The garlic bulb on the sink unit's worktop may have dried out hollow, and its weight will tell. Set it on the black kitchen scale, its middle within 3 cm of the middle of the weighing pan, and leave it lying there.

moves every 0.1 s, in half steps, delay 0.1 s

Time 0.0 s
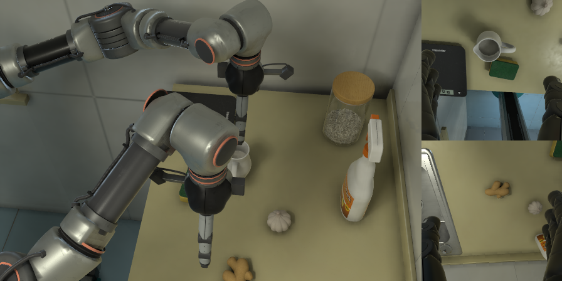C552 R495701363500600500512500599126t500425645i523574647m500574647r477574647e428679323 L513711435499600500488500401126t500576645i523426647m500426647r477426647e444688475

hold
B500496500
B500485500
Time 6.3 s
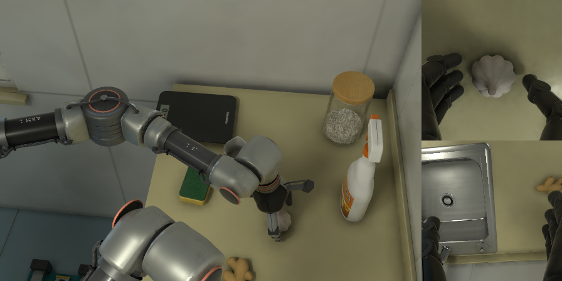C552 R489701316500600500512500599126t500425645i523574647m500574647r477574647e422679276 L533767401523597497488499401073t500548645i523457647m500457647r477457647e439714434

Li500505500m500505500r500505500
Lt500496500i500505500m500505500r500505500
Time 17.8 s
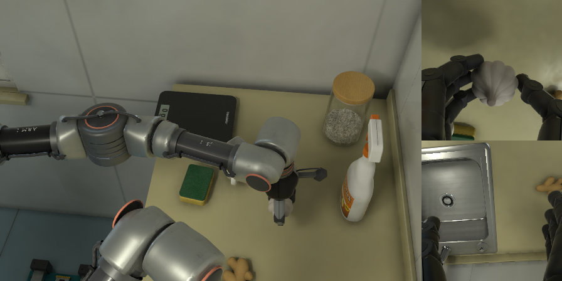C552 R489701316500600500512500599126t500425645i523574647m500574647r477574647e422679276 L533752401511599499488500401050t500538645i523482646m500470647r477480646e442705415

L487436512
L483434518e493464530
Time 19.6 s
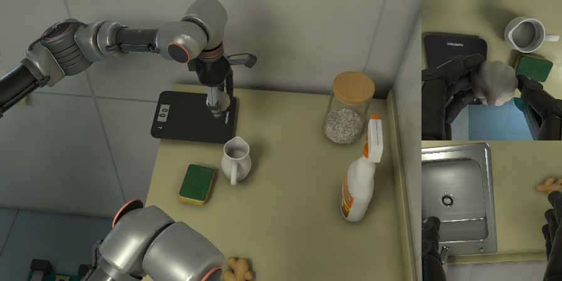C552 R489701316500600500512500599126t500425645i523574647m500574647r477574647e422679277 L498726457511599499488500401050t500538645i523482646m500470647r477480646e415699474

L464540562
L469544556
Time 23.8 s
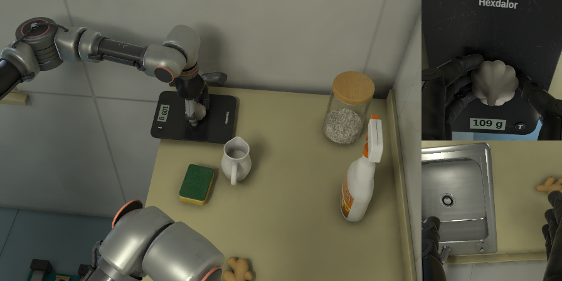C552 R489701316500600500512500599126t500425645i523574647m500574647r477574647e422679276 L484765482510599499488500401052t500539645i523481647m500469647r477480647e392711491

Lt500502500i500497500m500497500r500497500
Lt500503500i500497500r500496500
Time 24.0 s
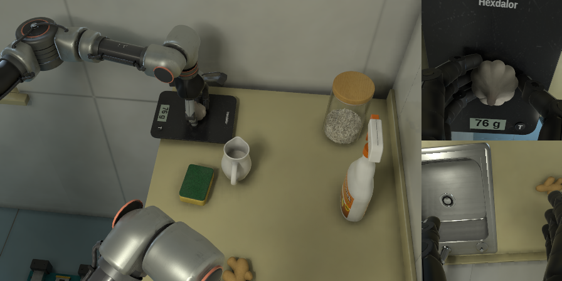C552 R489701316500600500512500599126t500425645i523574647m500574647r477574647e422679276 L484765482510599499488500401054t500540645i523479647m500468647r477478647e392711491

Lt500502500
Lt500504500i500494500m500496500r500493500
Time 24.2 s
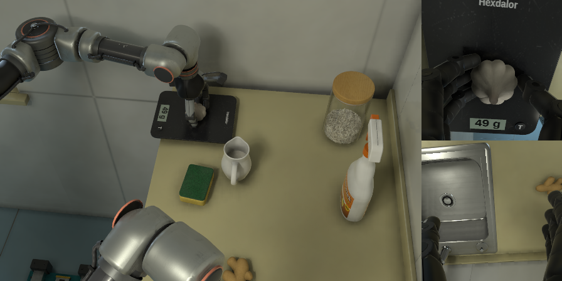C552 R489701316500600500512500599126t500425645i523574647m500574647r477574647e422679276 L484765482510599499488500401057t500541645i523478647m500467647r477476647e392711491

Li500488500m500496500r500488500
L500498500t500501500i500487500r500488500
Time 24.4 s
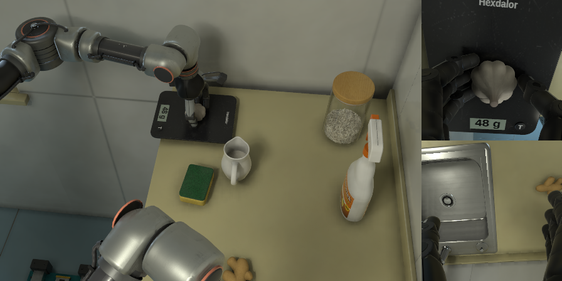C552 R489701316500600500512500599126t500425645i523574647m500574647r477574647e422679276 L484765482510599499488500401059t500542645i523476647m500465647r477474647e392711491

Lt500499500i500490500r500491500
Lt500502500i500491500m500495500r500492500
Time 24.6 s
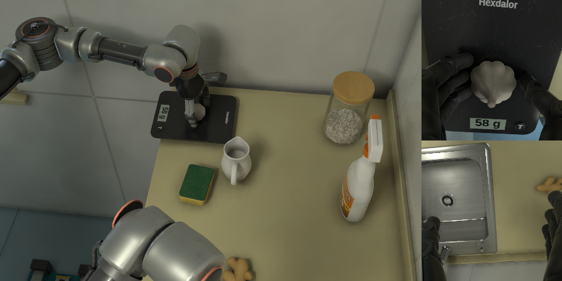C552 R489701316500600500512500599126t500425645i523574647m500574647r477574647e422679276 L484765482510599499488500401063t500544645i523467647m500463647r477466647e392711491

Lt500503500i500492500m500493500r500493500
Lt500502500
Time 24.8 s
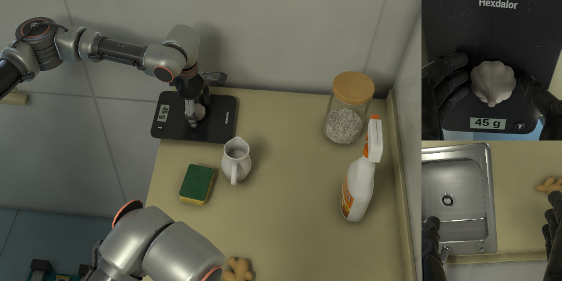C552 R489701316500600500512500599126t500425645i523574647m500574647r477574647e422679276 L484765482510599499488500401064t500544645i523462647m500462647r477461647e392711491

hold
Lt500503500i500495500m500495500r500495500
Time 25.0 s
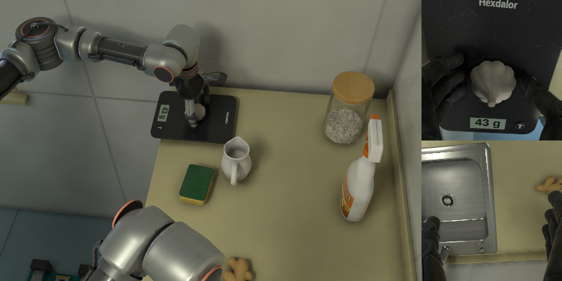C552 R489701316500600500512500599126t500425645i523574647m500574647r477574647e422679276 L484765482510599499488500401071t500546645i523458647m500457647r477457647e392711491

L500498500t500507500i500492500m500492500r500492500
Lt500504500i500495500m500496500r500495500
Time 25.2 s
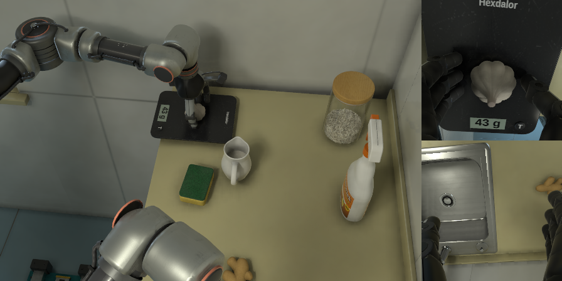C552 R489701316500600500512500599126t500425645i523574647m500574647r477574647e422679276 L484765482510599499488500401073t500546645i523456647m500455647r477456647e392711491

L500496500t500507500i500494500m500494500r500494500
L500492500
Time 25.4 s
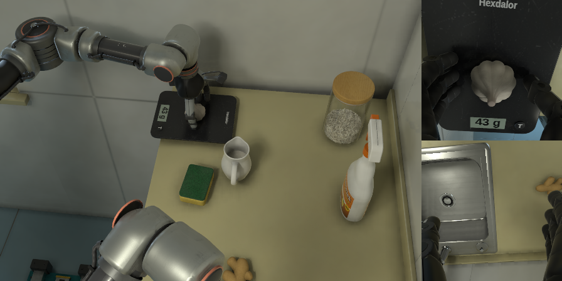C552 R489701316500600500512500599126t500425645i523574647m500574647r477574647e422679276 L484764482510599499488500401081t500550645i523451647m500451647r477451647e392711491

L498484501
L498474501i500498500r500498500
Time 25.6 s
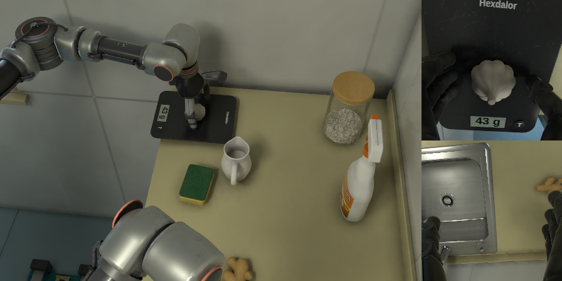C552 R489701316500600500512500599126t500425645i523574647m500574647r477574647e422679276 L484763482510599498488500401087t500553645i523449647m500448647r477448647e392711491

L498466501
L497460500
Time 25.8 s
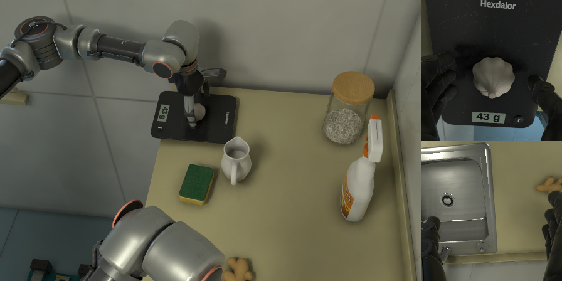C552 R489701316500600500512500599126t500425645i523574647m500574647r477574647e422679276 L484761482510599498488500401089t500554645i523448647m500447647r477447647e392710491

L498454497
L495448496
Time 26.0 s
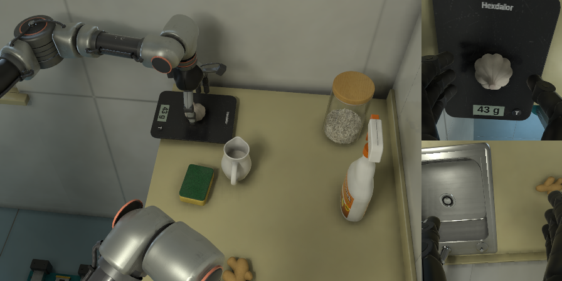C552 R489701316500600500512500599126t500425645i523574647m500574647r477574647e422679276 L484756482511599498488500401089t500554645i523447647m500447647r477447647e392710491

L494444495
L495442494t500501500
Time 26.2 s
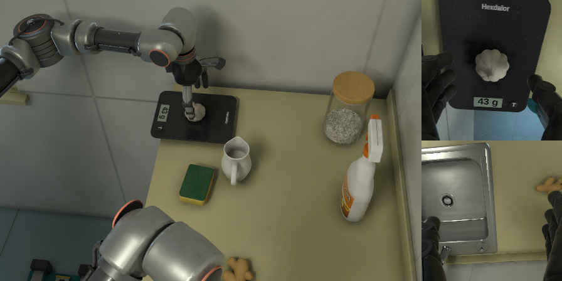C552 R489701316500600500512500599126t500425645i523574647m500574647r477574647e422679276 L483750482511599499488500401090t500554645i523447647m500447647r477447647e392708491

L496442491
L492444486
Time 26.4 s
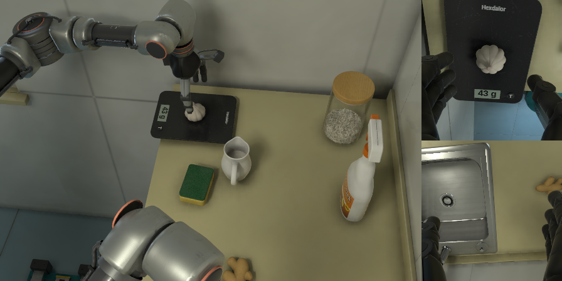C552 R489701316500600500512500599126t500425645i523574647m500574647r477574647e422679276 L482744481511599499488500401090t500554645i523447647m500447647r477447647e393707490

L491448484
L491454482
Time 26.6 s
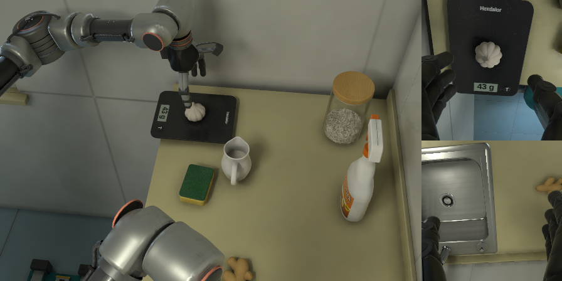C552 R489701316500600500512500599126t500425645i523574647m500574647r477574647e422679276 L482737479511599499488500401090t500555645i523447647m500447647r477447647e393706490

L494462479
L497470480
